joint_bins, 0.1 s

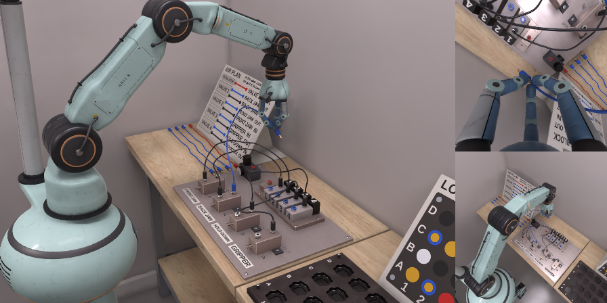R joints 5 36 73 0 66 -97, 597 -51 217, 1 0 -100, -4 100 0, 8, tips 0 -14 146, 9 5 147, -10 5 147. Torso joints 318. Camera -279 -1015 755, 53 73 -44, 81 -59 -2

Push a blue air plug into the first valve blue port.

131 125 133 131 124 134 12 128 128 128 128 128 128 128 128 128 128
